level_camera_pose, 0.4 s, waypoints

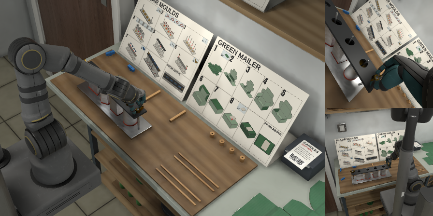R -78 1220 1203, 0 100 0, 59 0 81, 13, tips 12 21 105, 13 56 105, 5 37 62. Base. Camera 1349, 1 71 70, 100 -1 0
R480805551500600500559500581013t500500500i500500500m500500500 B500500500

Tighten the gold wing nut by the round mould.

R481805551501600501584499555012t500501500
